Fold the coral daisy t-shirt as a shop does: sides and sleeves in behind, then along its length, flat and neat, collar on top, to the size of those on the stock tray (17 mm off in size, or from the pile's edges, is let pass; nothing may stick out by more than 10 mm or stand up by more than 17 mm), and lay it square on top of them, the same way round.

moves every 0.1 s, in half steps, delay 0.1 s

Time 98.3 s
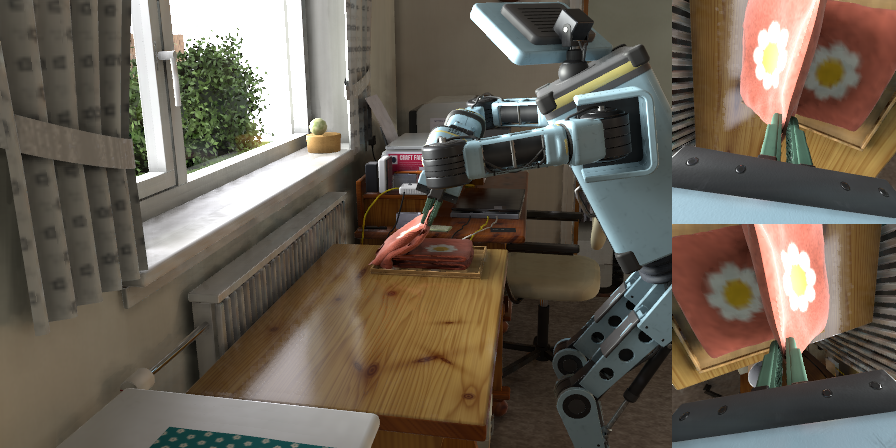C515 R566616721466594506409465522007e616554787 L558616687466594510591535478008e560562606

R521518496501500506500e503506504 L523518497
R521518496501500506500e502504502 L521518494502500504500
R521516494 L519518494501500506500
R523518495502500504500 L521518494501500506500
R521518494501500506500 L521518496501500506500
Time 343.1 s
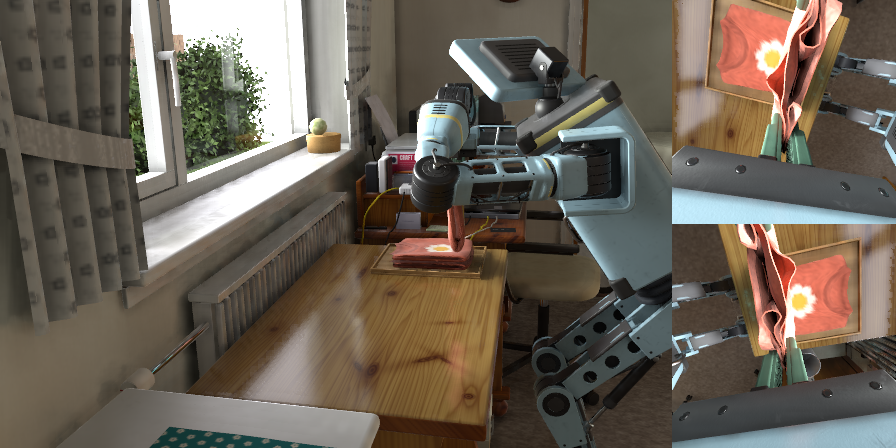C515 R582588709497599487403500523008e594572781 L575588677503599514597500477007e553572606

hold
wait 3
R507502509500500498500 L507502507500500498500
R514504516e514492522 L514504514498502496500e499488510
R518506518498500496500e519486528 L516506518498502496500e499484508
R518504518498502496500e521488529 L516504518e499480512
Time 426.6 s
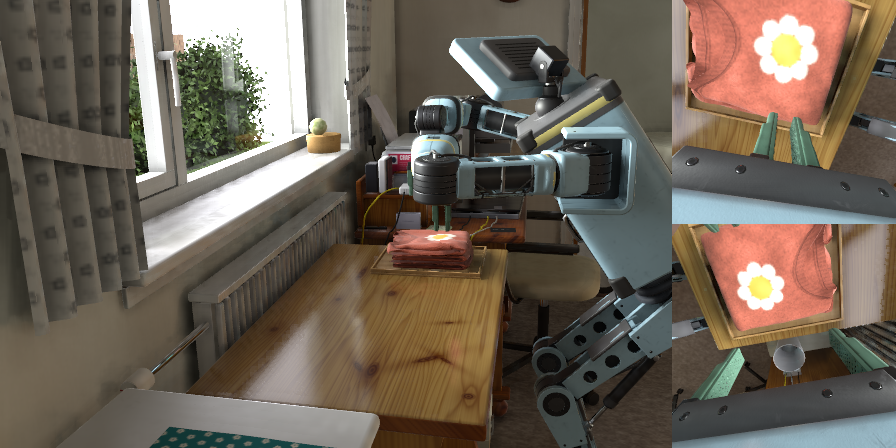C515 R567603727499600494403500524110e607554795 L568620684503599512597500475016e554568602

L514526502502500498500
L506524501
L500522500
L500522500
L500522500
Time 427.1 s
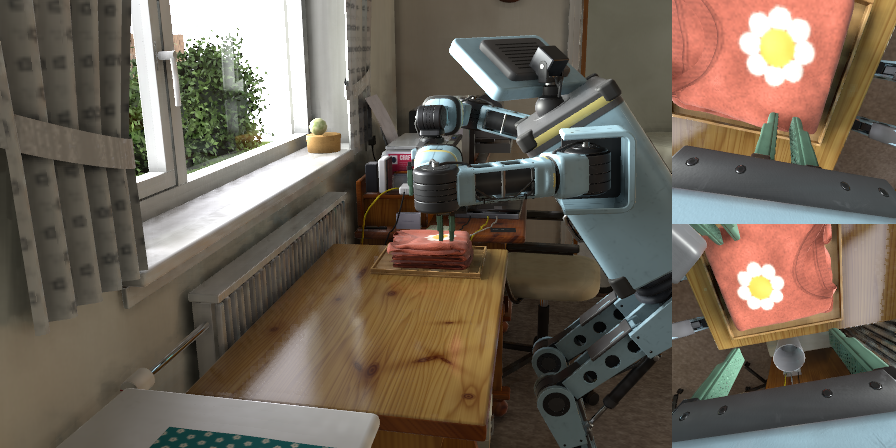C515 R567603727499600494403500524110e607554795 L571626684504599514597500476016e554573602

L500522500
L500520500
L500520500
hold
hold
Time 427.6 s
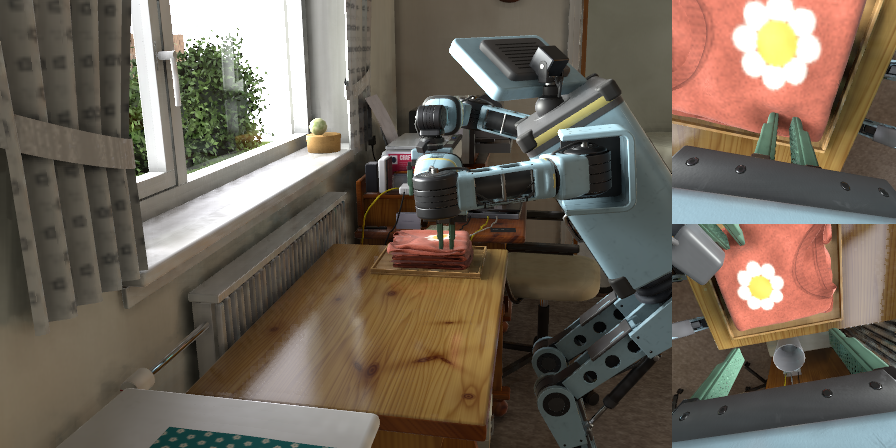C515 R567603727499600494403500524110e607554795 L571632684504599514597500475016e554576602

L500502500
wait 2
L500506500
L500510500
L500510500
L500508500
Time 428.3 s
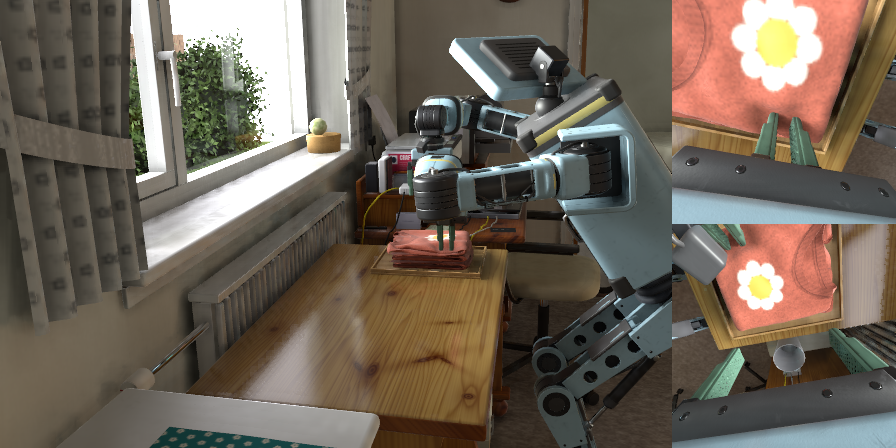C515 R567603727499600494403500524110e607554795 L571633684503599514597500475016e554577602

L500510502
L500512502
hold
L500512500
hold
hold
L502514502
hold
L500512500
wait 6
L500494500
L500488502
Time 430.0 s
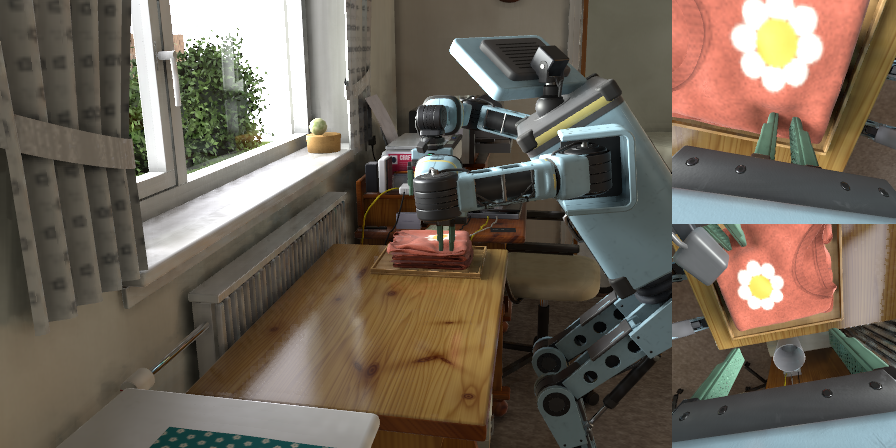C515 R567603726499600494403500524110e607554795 L571633684503599514597500475016e554577602

L502482502
L502474500
L500468500
L498468500500500500515
L490470499498500500500
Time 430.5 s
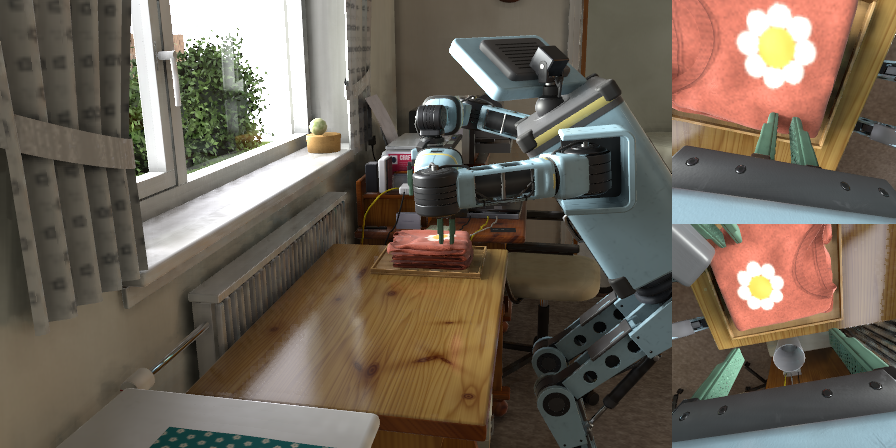C515 R567603727499600494403500524110e608554795 L571627685503599514597500476016e554574602

L482468500496500502524
L478468499
L478468497498500500518
L476468497498500500500
L476468497496500502518
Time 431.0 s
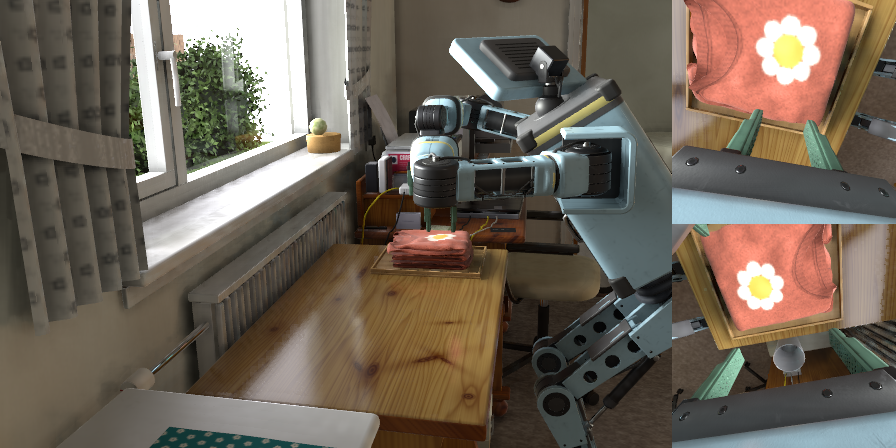C515 R567603727499600494403500524110e607554795 L567618684503599511597500475061e554570602

L478468499496500502500
L478468499496500502517e500476502
L476468497e502472504
L478468497498500500517
L478468497498500500500
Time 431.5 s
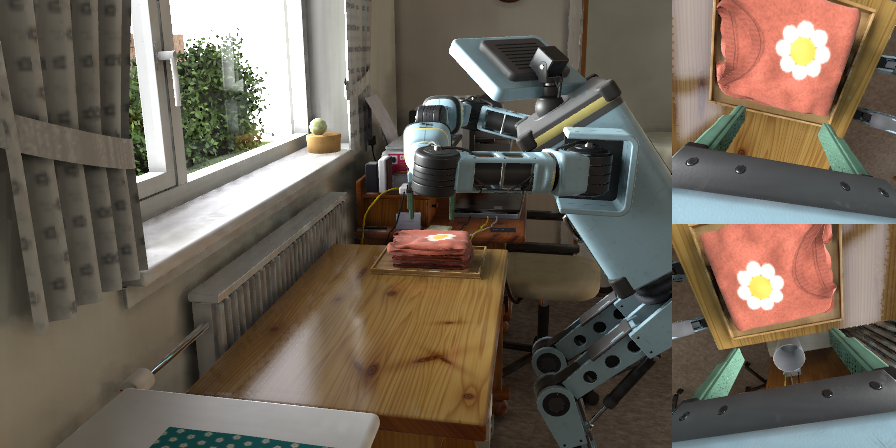C515 R567603727499600494403500524110e607554795 L560610684502600508597500475094e554564603

L478472497496500502500
L486482498
hold
hold
hold
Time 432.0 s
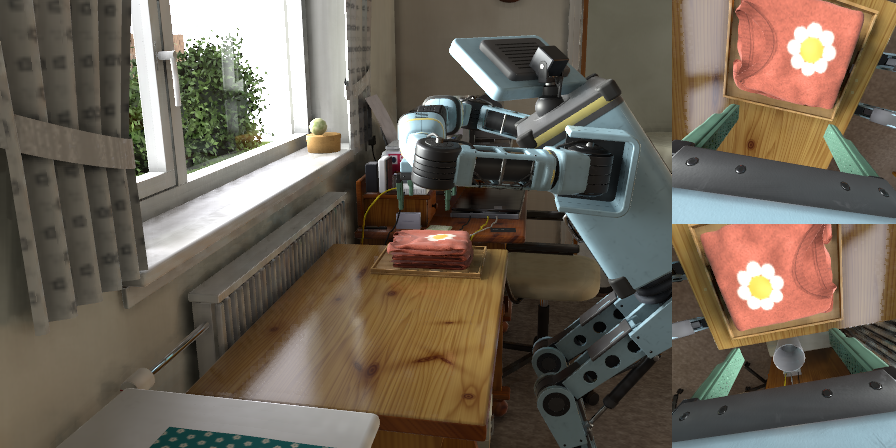C515 R567603727499600494403500524110e607554795 L556604683502600506597500475110e554560604

L511512505502500500483
L523524511504498498465
L527530511
L525530511502500500472
L527530511504500500500
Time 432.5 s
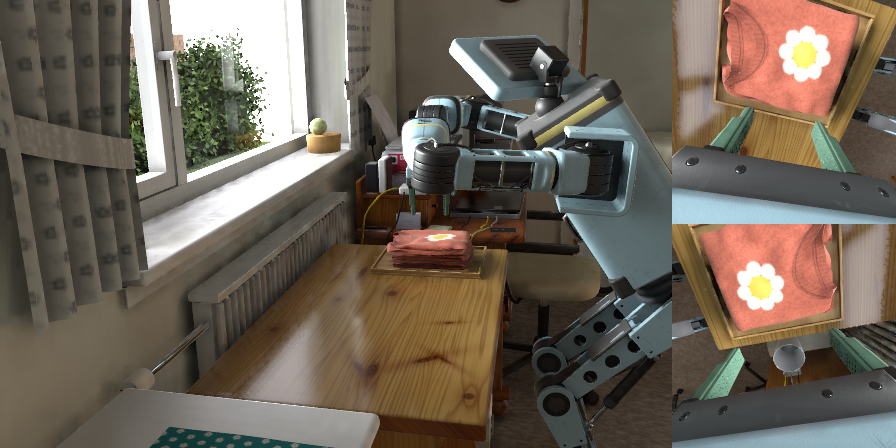C515 R567603727499600494403500524110e607554795 L561609685502600508597500476068e554563605

L527528511504500498479
L527528511
L525528511502500498479
L527530511504500498500
L527530511504500500482
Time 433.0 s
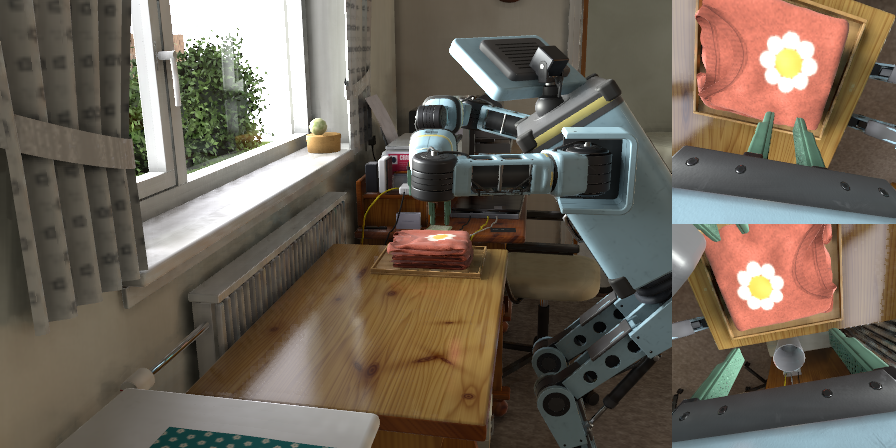C515 R567603727499600494403500524110e607554795 L568617688503599511597500476023e553568607

L527528509504500500500
L525528511
L515526506
L504524502e500506502
L500520500
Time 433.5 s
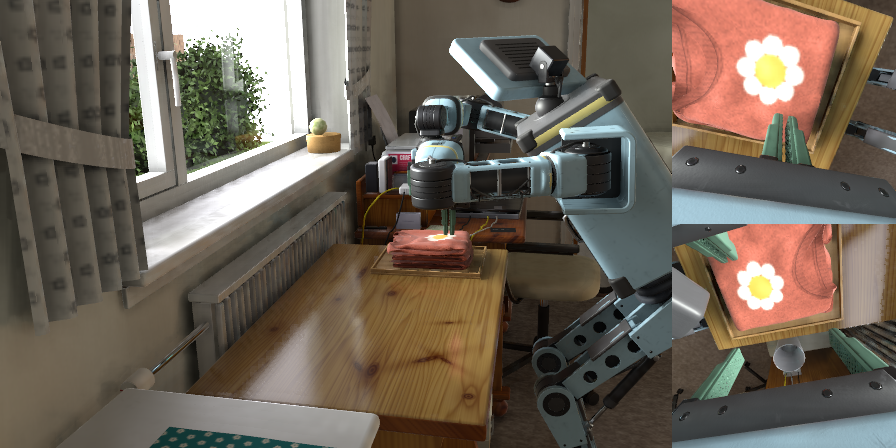C515 R567603727499600494403500524110e607554795 L574624690503599513597500476006e553573609

L500520500
L500522500
L500522500
L500520500502500500497
L500520500
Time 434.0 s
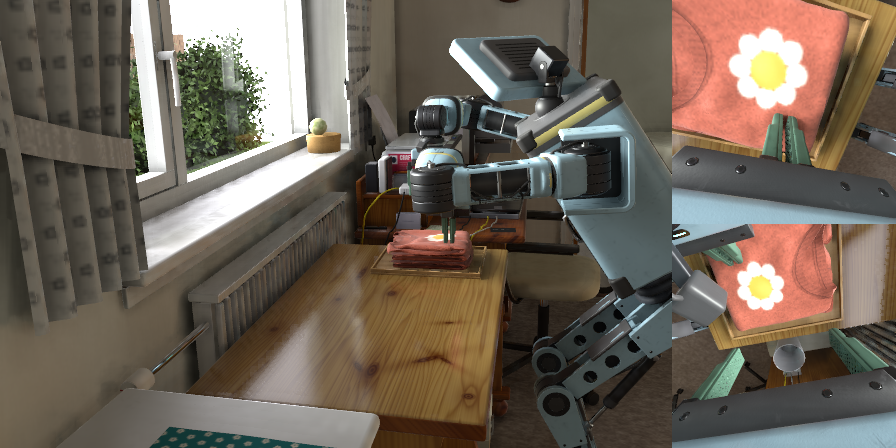C515 R567603727499600494403500524110e607554795 L573630691503599513597500476006e553575609

L500512498500500500505
L498504500
hold
L500502500
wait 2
L500504500
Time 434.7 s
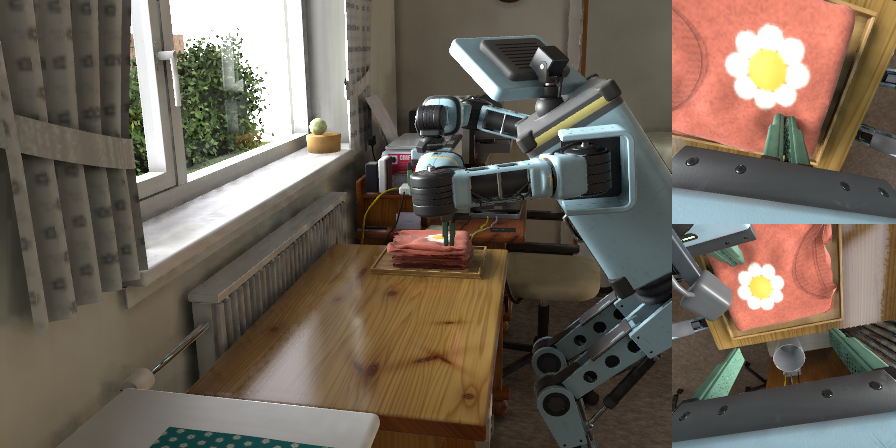C515 R567603727499600494403500524110e607554795 L573632691503599514597500476004e553577608

L500508500
L500510502
L500510502
L500510500
L500512500
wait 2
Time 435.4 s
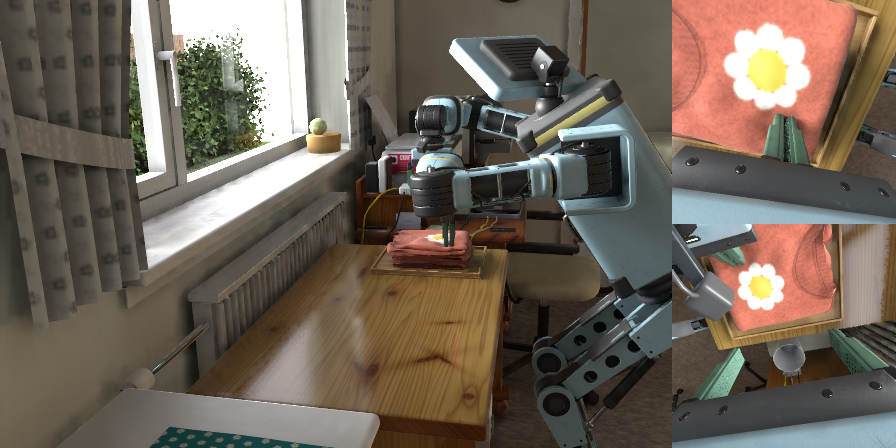C515 R567603726499600494403500524110e607554795 L573633691503599514597501476004e553577609

L500512502
L500514502
hold
hold
L500512500
hold
hold
hold
L500514502
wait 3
L500494500
L500488500500500498500
L500482502
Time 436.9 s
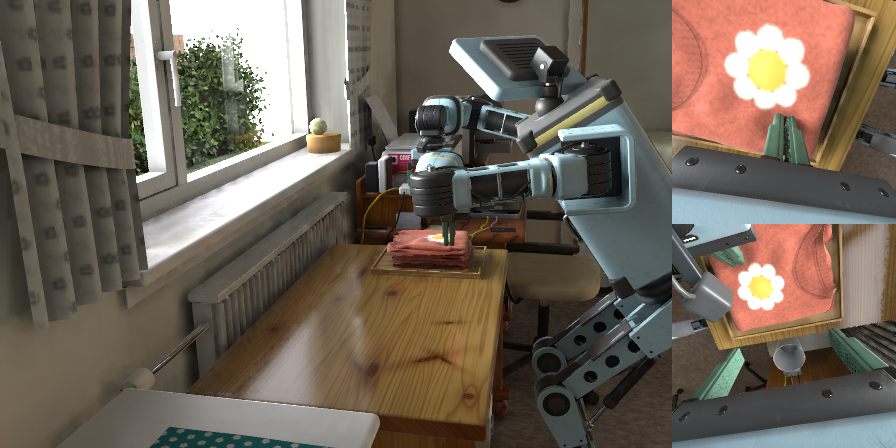C515 R567603727499600494403500524110e607554795 L573631691503599514597500476004e553577609

L500474500
L500470500500500500500
L498470500498500500518
L490470497
L479468491498500500528
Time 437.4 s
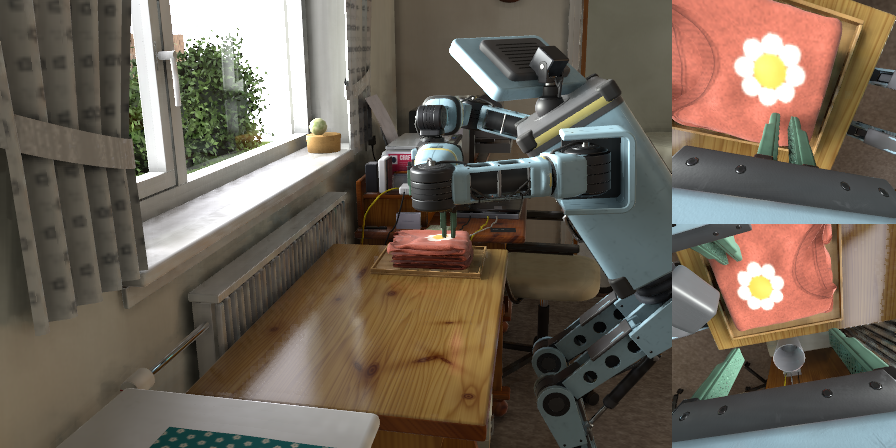C515 R567603727499600494403500524110e607554795 L573625691504599513597499476019e553574609

L473466489498500500500
L473468487496500502521
L473468489
L473466489498500502521
L473468487498500500500
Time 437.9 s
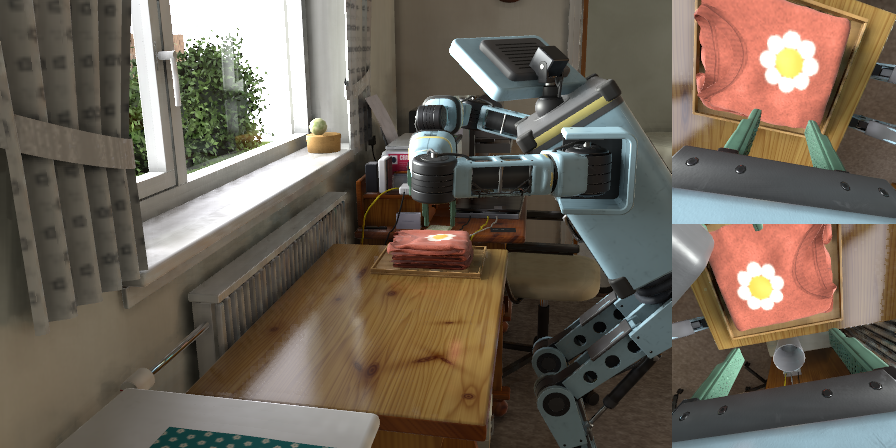C515 R567603727499600494403500524110e607554795 L566616688503599511597500476064e553569606

L473468487496500500522e503472494
L473468489496500502500e502472496
L473466489496500502521
L473468489
L475470489498500502500
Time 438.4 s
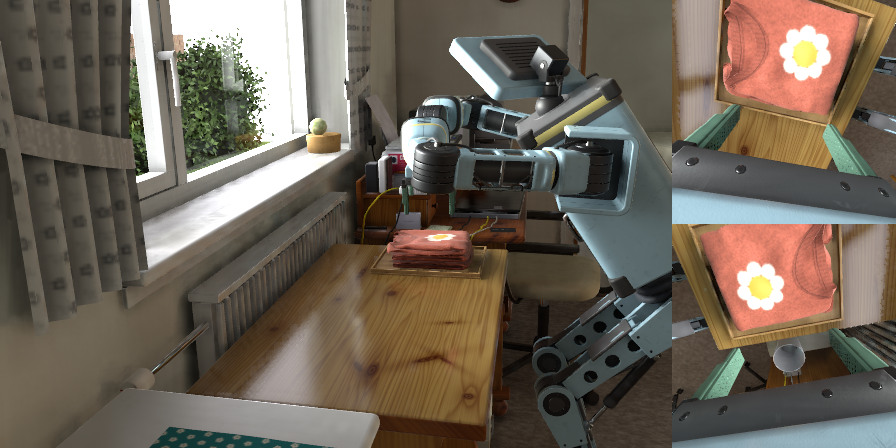C515 R567603727499600494403500524110e608554795 L559607684503600508597499476110e554563604

L485482492
hold
hold
R485512504500512500484 L484510502498488500484
R471522511502524498469 L469522504498476500469
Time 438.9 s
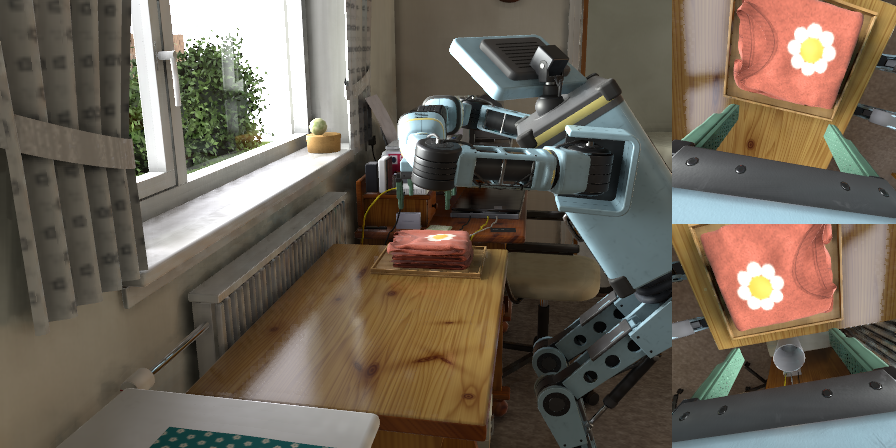C515 R567603727499600494403500525110e608554795 L556604683502600507597500477110e554561604

R462528512502530498500 L463528508498470500500
R462526512502530500473 L465528508496470500474
R464526512502530500500 L465526506496470500500
R464526512502530498482 L463526506498470500482
R463526510502530498500 L463526506498470500500
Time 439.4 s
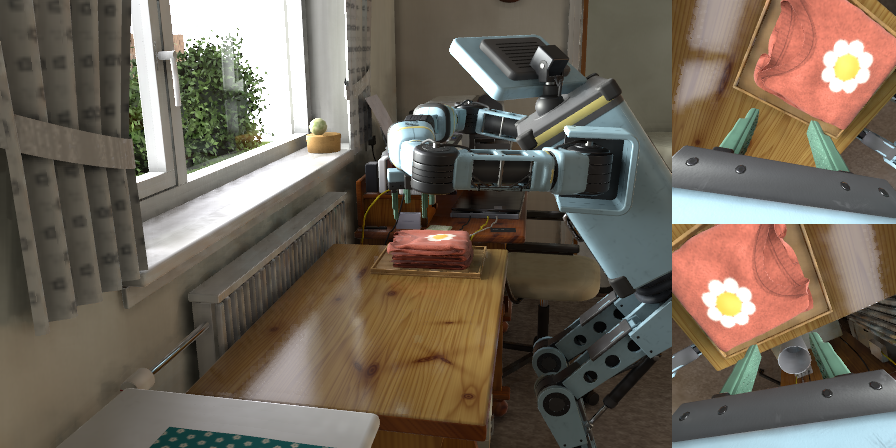C515 R557611730499600496414501551056e605557794 L546611685501600504600499504056e553563607

R463526510502530500482 L465526506498470500482
R464526514502530500500 L465526506498472502500e498504514
R464526514502530498483 L463526506498472502483
R464526512502530498500e486506484 L463526506498470500500
R465526510502530500483e488502484 L465526506498470500483
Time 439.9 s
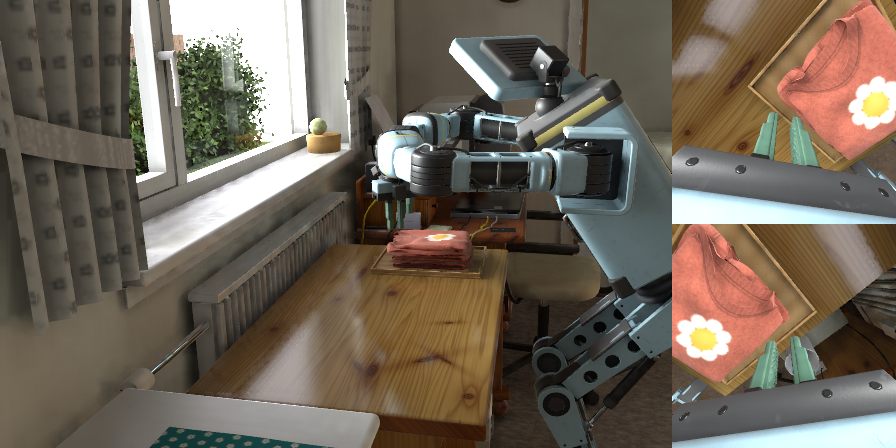C515 R547618733500600498431501573016e601561790 L536618687500600502595499531016e553566610

R465524510502530500500 L465526506496470500500
R466524512502528500500 L467524506498472502500
R479528508502516500500 L479528504498484500500
R492522501 L492520501500494500500
R500518500 L500518500
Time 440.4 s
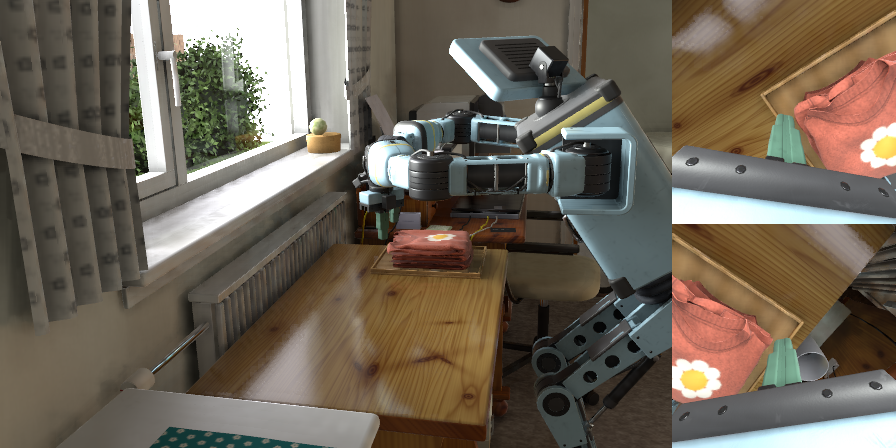C515 R540625736500600500448500586000e598563786 L529625688501600500586500551000e553569615

R502520500500500500500 L502520500
R500520500 L500520500
R498520500 L500520500
R500520500 L500520500
R500520500 L500520500
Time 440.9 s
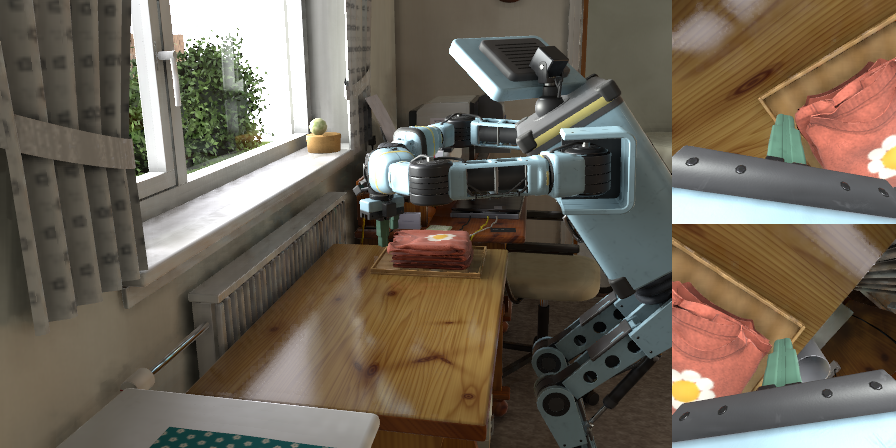C515 R540630736500600500449500586000e597566786 L529630688500600500586500551000e553572615

R500522500 L500520500
R500520500 L500518500e500502500
R500512500 L500512500
hold
hold
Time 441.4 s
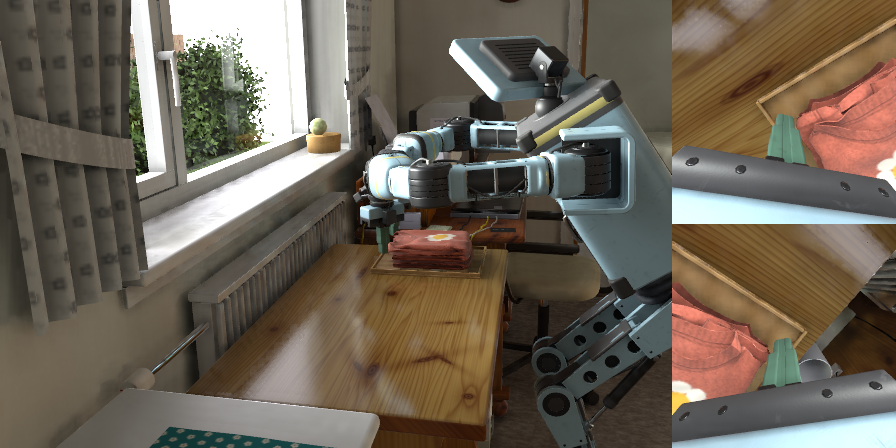C515 R540634736500600500449500586000e597568786 L529634688500600500586500551000e553574615

hold
R502500498
R502500496 L504500502
R505500495 L507500505
R505500493 L507500505
R505500493 L507500505
R505500493 L507500505
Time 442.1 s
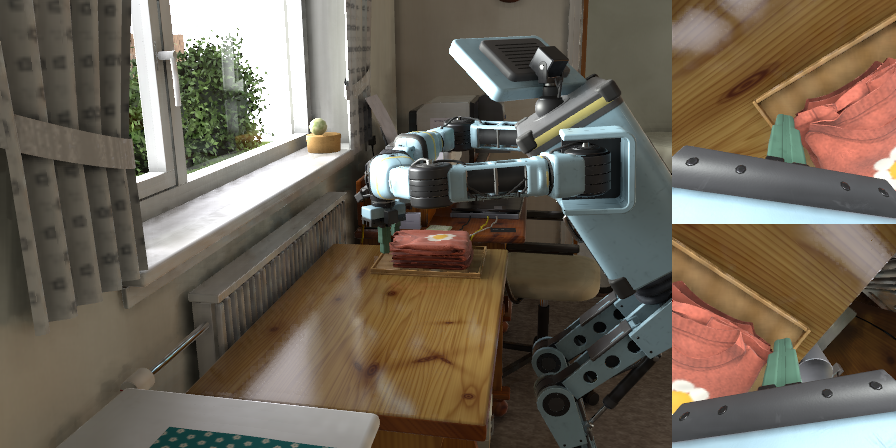C515 R541634735500600500449500586000e597568786 L530634688500600500586500551000e553574615

R505500495 L507500505
R505500495 L506500503
R505500495 L506500503
R507500493 L508500503
R507500493 L507500505500500502500
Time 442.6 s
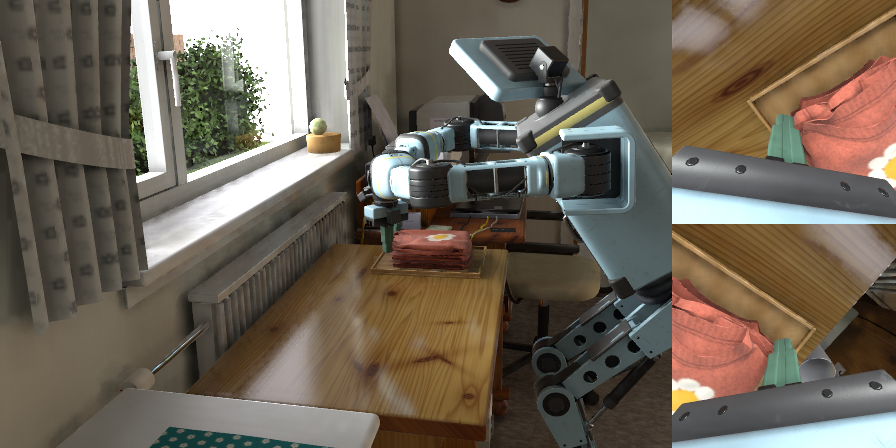C515 R542634733500600500449500586000e597568785 L532634689500600500586500551000e553574616

R505502495 L505500505
R505502495 L505500505
R505500495 L507500505
R505500495
L504500500
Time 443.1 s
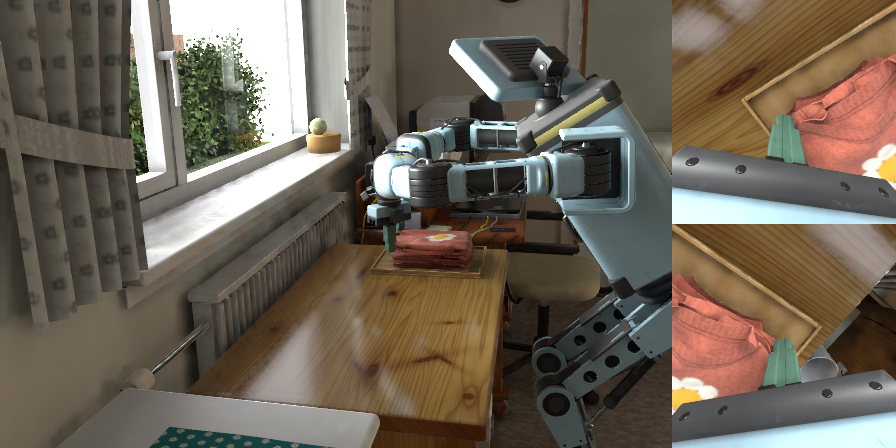C515 R543635732500600500449500586000e597569785 L534634691499600500586501551000e553574617

hold
L500500500
hold
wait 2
R498500504 L494500497
R493500507e500494500 L489498495
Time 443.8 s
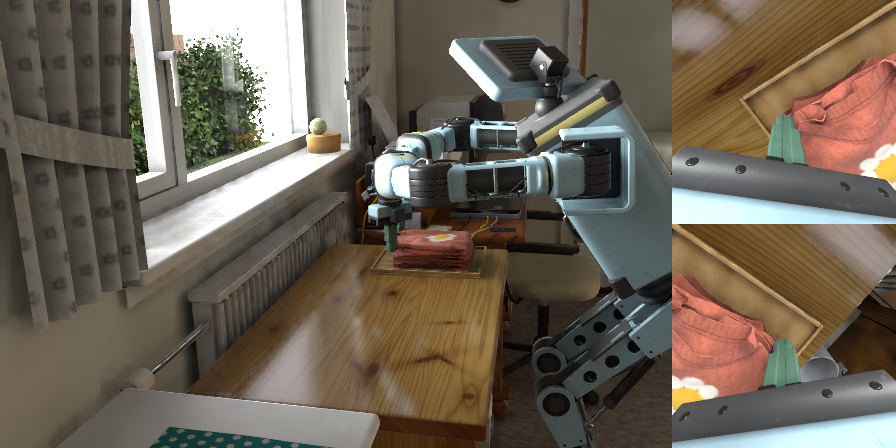C515 R543635731500600500448500586000e597569785 L534634691499600500586501551000e553574617

R491498511 L487498492
R491496511 L489498493
R492496513 L489498491
R493498511 L489498493
R493498511 L487498492500500498500
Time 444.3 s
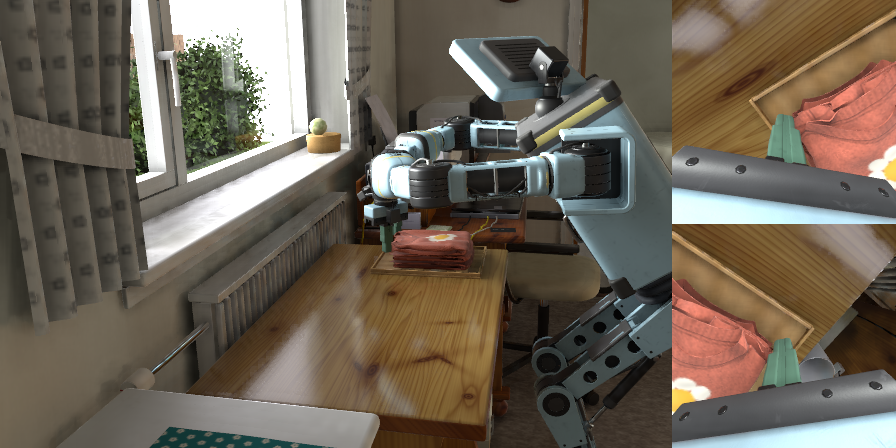C515 R541634734500600500448500586000e597568786 L531634689500600500586500551000e553574615

R493498511 L489498493
L493500495
R498500502
hold
hold
R500484500 L502484500
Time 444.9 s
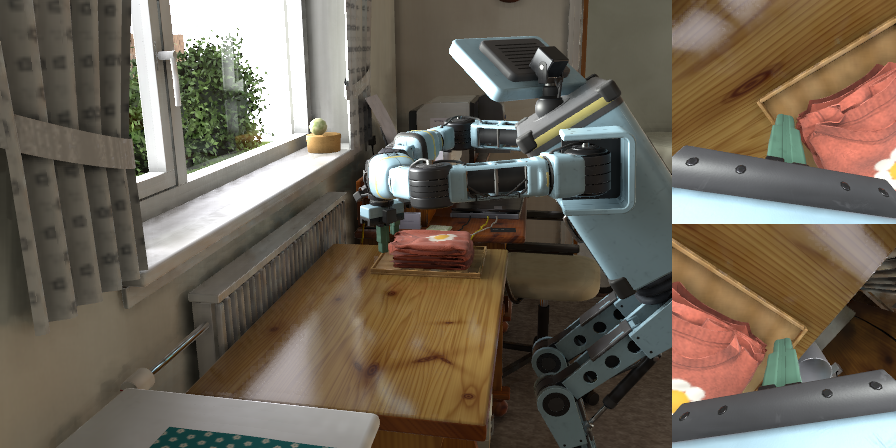C515 R540634736500600500449500586000e598568786 L529633688500600500586500551000e553574615

R502466498 L504468502
R502458498 L504458502500500502500
R504464497 L508464503502502502500
R512476485500494502500 L519478508504506502500e501484494
R522492470498488504500 L533494514504512500500e500490496
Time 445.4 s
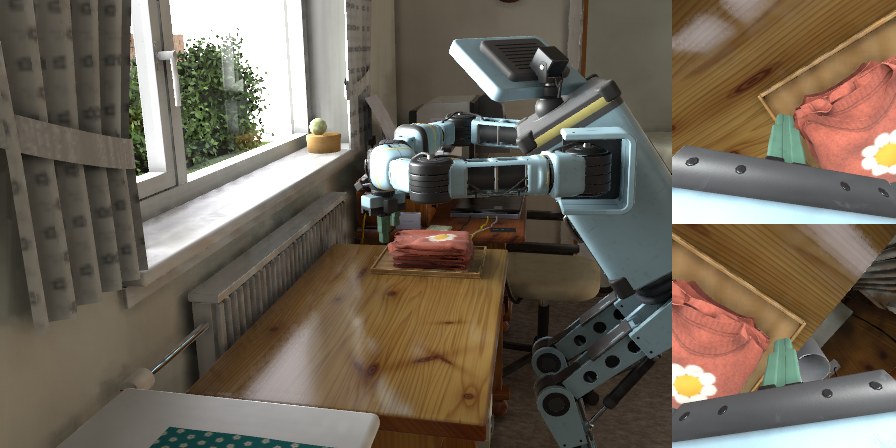C515 R541626735500600500449500586000e598564786 L530626688499600501586500551000e553571614

R529500463496486503500 L540500517504516502500
R531502463496486503500 L540502519506516503500
R529500463495484505500e500496500 L540498519506516503500
R526502465498484504500e500496500 L538502517504514500500
R517506480498490502500e498502498 L525508511504508500500
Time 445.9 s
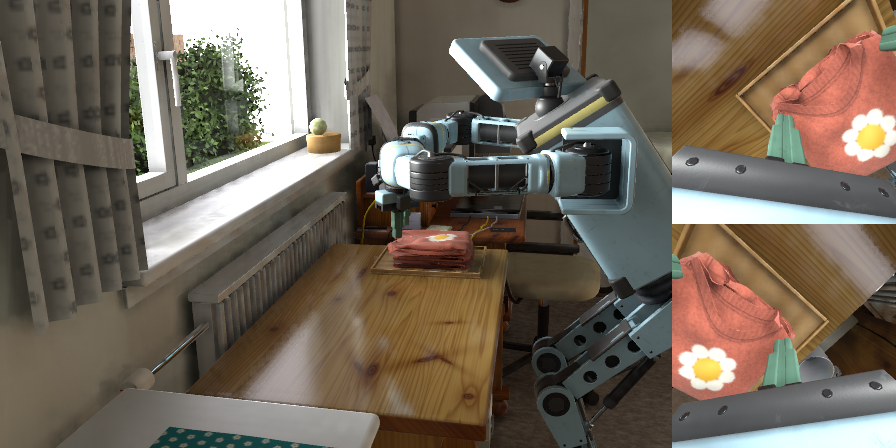C515 R547625726496600496438500578000e599564787 L540625693497600505592500539000e553570614

R505512493e502504502 L507514505
R500518500 L500518500
R500518500 L500518500
R500516500 L500516500
R500514500 L500516500
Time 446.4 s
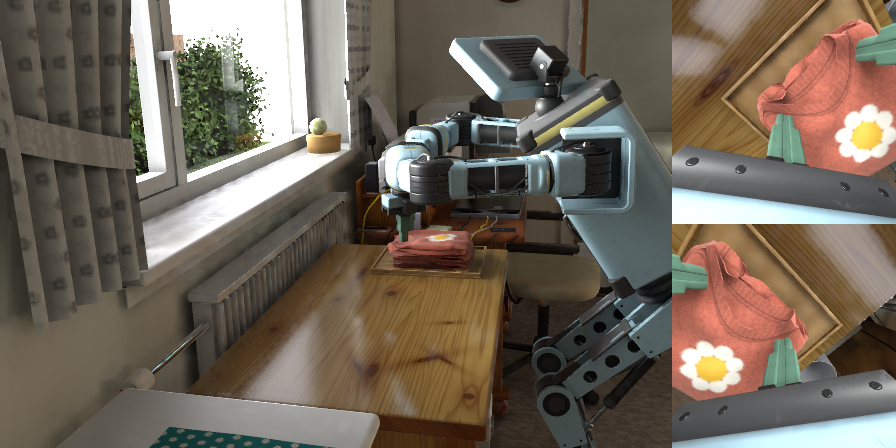C515 R549628724495600495435500576000e598565787 L543629694497600507593500536000e553572614

R500516500 L500516500
R498516500 L498516500
L498510498
R500504502 L496504498
L497500496
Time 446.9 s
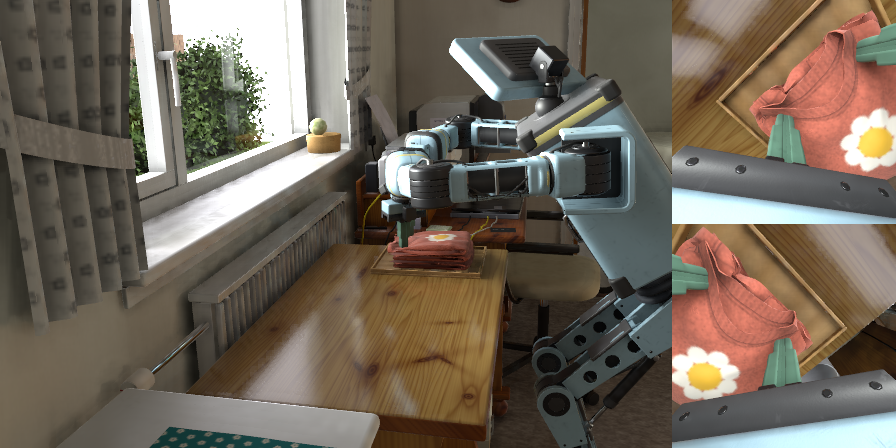C515 R549632724495600495435500576000e598567787 L543632694497600507593500536000e553574614

L495500495
hold
R498500502 L496500498
L496500498
L495500495
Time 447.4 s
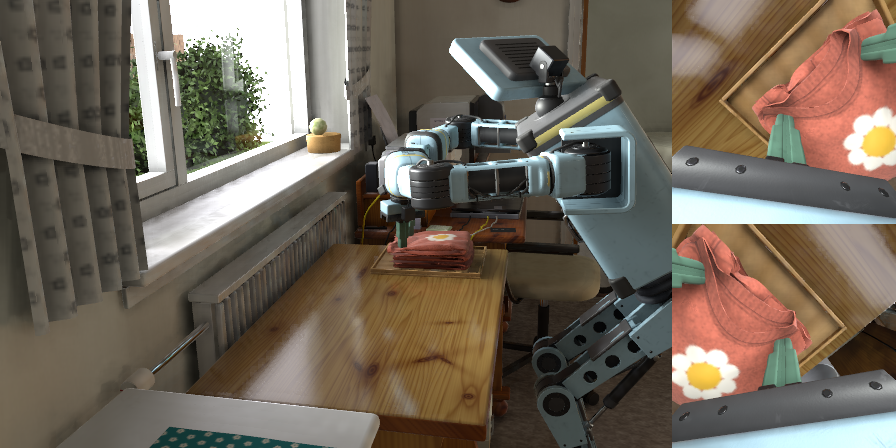C515 R549632724495600495435500576000e598567787 L542632693497600507593500536000e553574613

R500502502 L495500495
L496502498
R498502502 L496502498
R498500502 L496500498
L496500498
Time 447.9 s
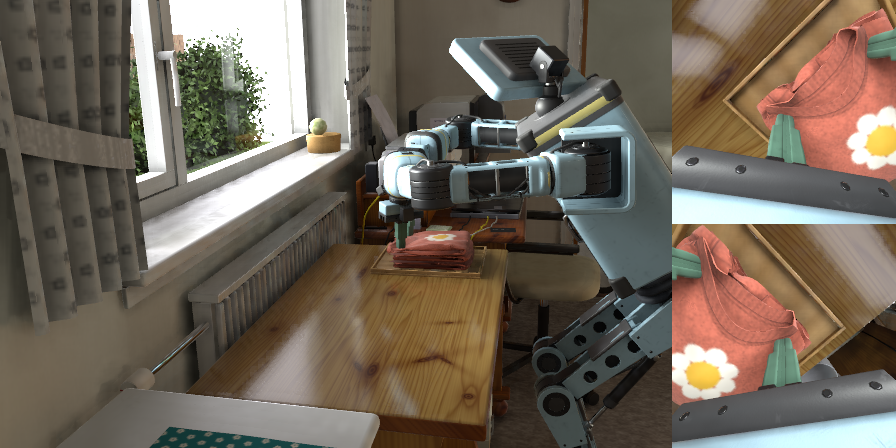C515 R549632724495600495435500576000e598567787 L541632692497600507593500536000e553574612

L496500498
hold
R498502502
hold
hold
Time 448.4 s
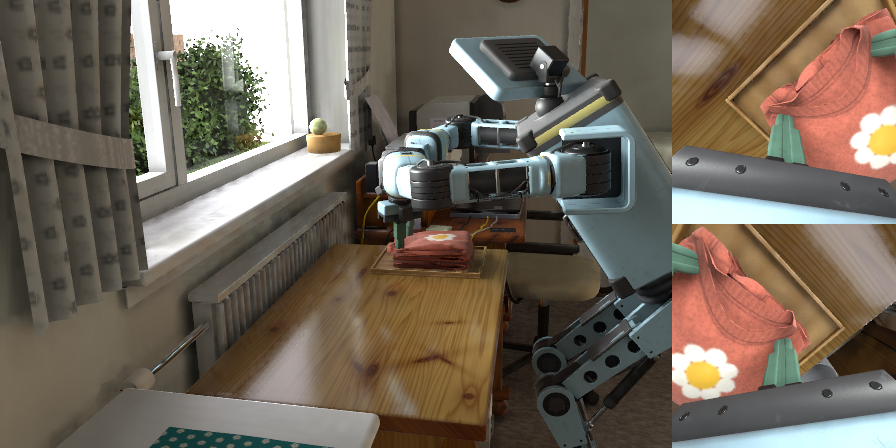C515 R549632724495600495435500576000e598567787 L540632692497600507593500536000e553574612

hold
R500490500 L498492500
R500482500 L500482500
R500478500 L500476500
R500478500 L500476500
R500476500 L500476500498502500500
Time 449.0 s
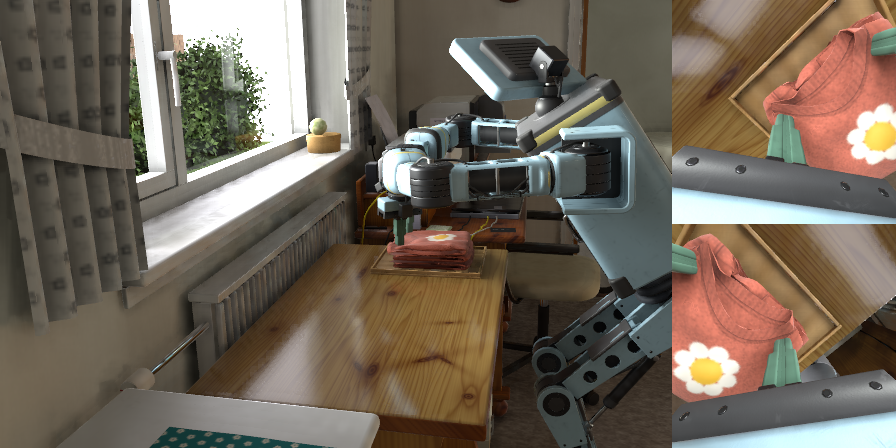C515 R549629724495600495435500576000e599566787 L540629692497600507593500536000e553573612

R502476500502498500516 L502476498498502500516
R510474501500490500500 L509472495500510500500
R520470500500482500531 L517470492500518500528
R524468503500478500500e512480514 L522468488500522500500
R524468503500476500520e512478514 L522470488500524500518e502476486
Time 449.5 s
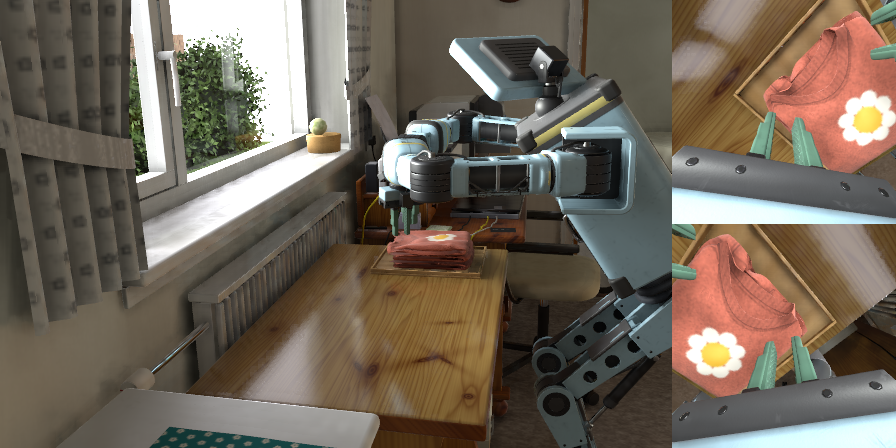C515 R551622725495600495430500571027e600563788 L542622691498600507596500529030e553569611

R524470503500476500500 L520468488500524500500e501478488
R526470503500478500518 L522468488500524500518e501484488
R526470505500478500500 L522470488498522500500e501488488
R524468503500476500517 L522468488498522500517e503484492
R524468503500476498500 L522470488500524500500e503482492
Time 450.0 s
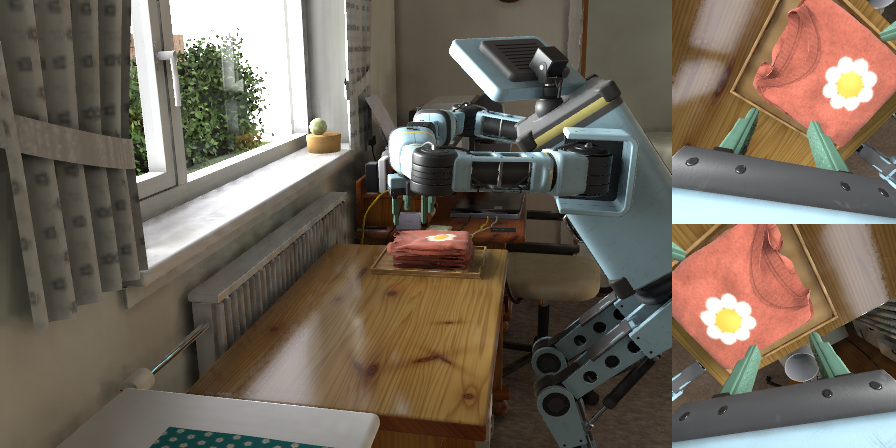C515 R558614725496600494416499554063e603558792 L548613687499600507600501507063e553564607

R524470503500478498518 L522470488500524500517
R526472503500478498500 L522472488500522498500
R524466505500476500518 L519466490500522498518
R524468505500476500500 L522470488500524500500
R522472503500478500500 L521472490500522500500
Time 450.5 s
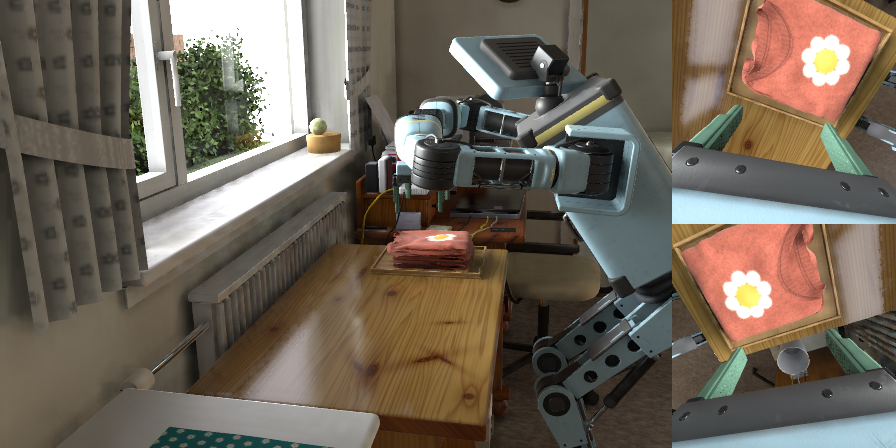C515 R564605726498600494406500534108e607554795 L553605684501600507599500486108e554560605

R514484502 L513482493500514500500
R504494500500496500500
hold
hold
R500500500 B497500500
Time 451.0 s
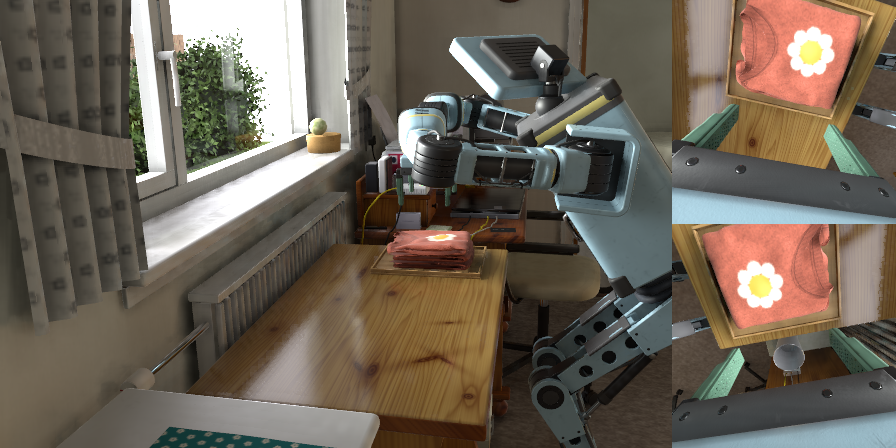C515 R567601727498600493403500524110e608553796 L556601683501600507597500475110e554559604

B486500500
B472500500
B458500500
B448500500
B442500500
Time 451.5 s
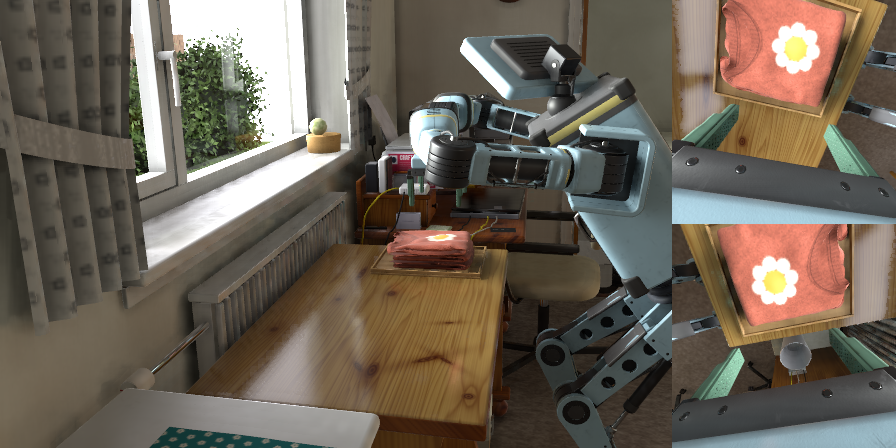C515 R577601724498600493403500525110e618553793 L566601681502600507597500475110e564559601

B440500500
B442500500
B448500500
B458500500
B470500500
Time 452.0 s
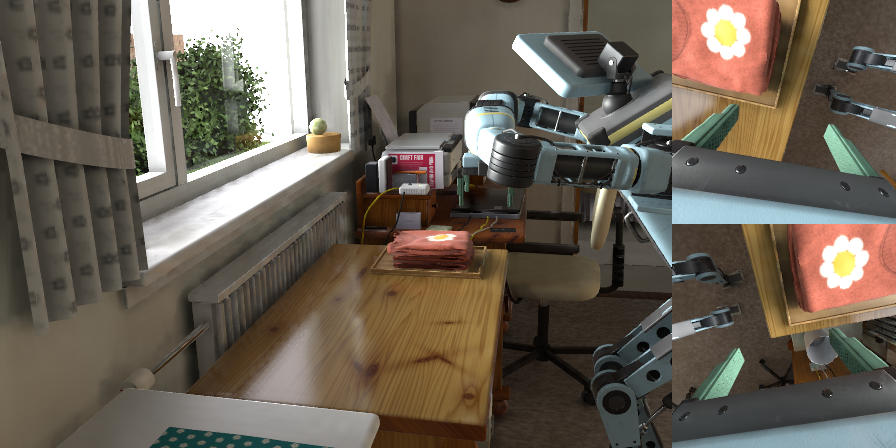C515 R608601717498600493403499525110e648553786 L597601673501600507597501475110e595559594

B485500500
hold
hold
hold
hold
